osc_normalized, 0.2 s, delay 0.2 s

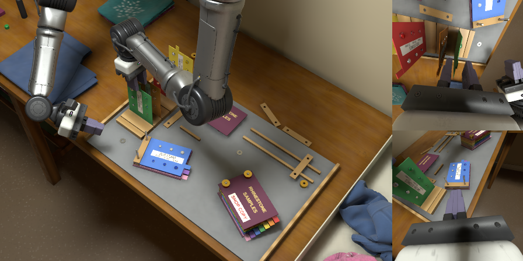R 305 26 949, -63 68 -37, 74 68 0, 0. L 140 -9 1004, 3 13 -99, 98 20 5, 24. Base. Camera 651 893 2185, -37 -45 -81, -78 63 0

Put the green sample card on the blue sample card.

[0.000, 0.000, 0.000, 0.000, 0.000, 0.000, 1.00, 0.004, 0.009, -0.049, 0.000, 0.000, 0.000, 0.96, 0.000, 0.000, 0.000]
